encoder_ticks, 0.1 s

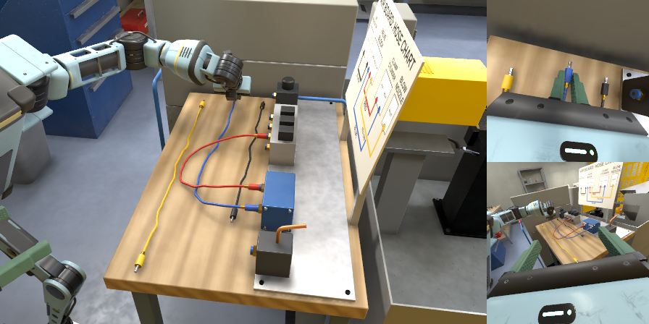R joints 72 28 -6 125 -84 69 -20, 471 -105 259, 22 97 -7, 97 -22 6, 110. L joints 98 82 -65 84 -133 101 105, 421 731 40, -19 63 -75, 96 29 0, 13. Torso joints 293. Base. Camera 920 -319 700, -32 71 -63, 91 41 1
2872,2362,1978,3470,1091,2838,1818,110,3158,2983,1310,3008,535,3195,3244,13,293,0,0,2048

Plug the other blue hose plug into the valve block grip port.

2872,2362,1978,3470,1091,2838,1818,110,3166,3017,1323,3069,536,3166,3174,0,293,0,0,2048
